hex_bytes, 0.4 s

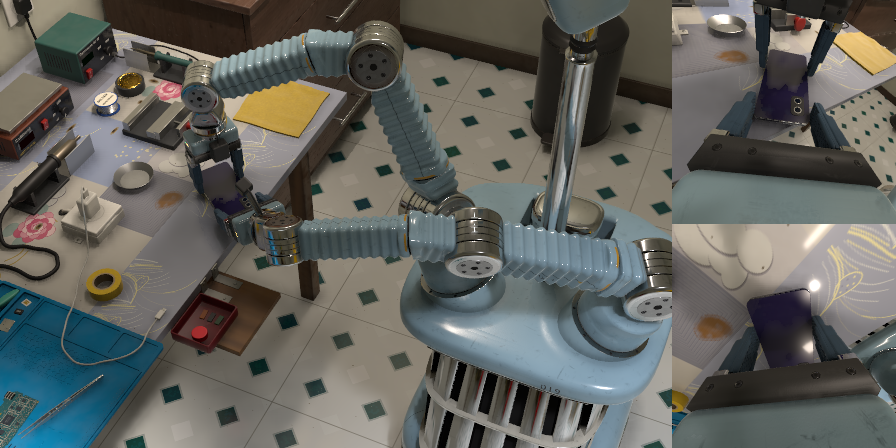R -285 1276 1395, 0 100 0, 87 0 49, 75. L -235 1278 1307, -44 42 79, 87 0 49, 76. Camera 1998, -3 71 70, 100 4 0

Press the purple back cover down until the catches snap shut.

7FD7FC80A8008008000B58008008008008008003C5
